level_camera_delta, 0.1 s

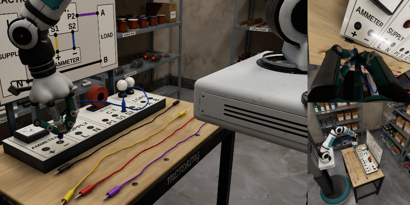R -229 353 741, 20 98 10, 87 -22 45, 7, tips 0 -23 143, 11 -4 146, 4 3 143, -5 3 144, -9 -5 146. Base. Camera 1267, 0 36 93, 100 1 0

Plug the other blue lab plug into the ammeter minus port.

R470498519507508486511t500513493i472510477m483481479r518480478l528512476 B500500500
